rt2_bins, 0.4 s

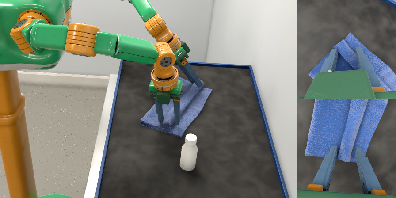R 457 -222 32, 14 15 -98, 97 -23 10, 36. L 539 -25 37, 59 0 -80, 38 -88 29, 36. Camera 407 -1184 787, -1 81 -58, 100 4 5

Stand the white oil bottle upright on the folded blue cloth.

0 130 125 155 139 121 104 127 130 127 153 128 131 130 141
